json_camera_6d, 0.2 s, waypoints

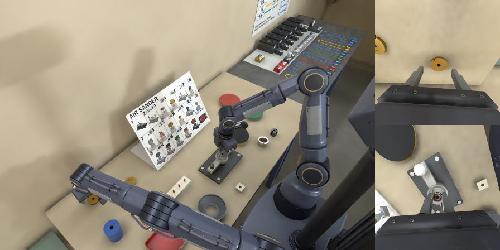R 160 123 1110, 3 69 72, 44 64 -63, 24. L -394 288 1017, -20 52 83, -70 52 -49, 72. Base. Camera 969, -1 -70 -72
{"right": {"position": [0.160, 0.123, 1.110], "rotation": [0.896, -0.338, 0.288, 0.443, 0.642, -0.626], "gripper": 0.024}, "left": {"position": [-0.394, 0.288, 1.017], "rotation": [0.682, 0.684, -0.259, -0.703, 0.517, -0.488], "gripper": 0.072}, "base": [0.000, 0.000, 0.000]}

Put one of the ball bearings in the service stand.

{"right": {"position": [0.159, 0.124, 1.111], "rotation": [0.880, -0.361, 0.309, 0.474, 0.630, -0.616], "gripper": 0.014}, "left": {"position": [-0.394, 0.288, 1.017], "rotation": [0.682, 0.684, -0.258, -0.703, 0.517, -0.488], "gripper": 0.072}, "base": [0.000, 0.000, 0.000]}
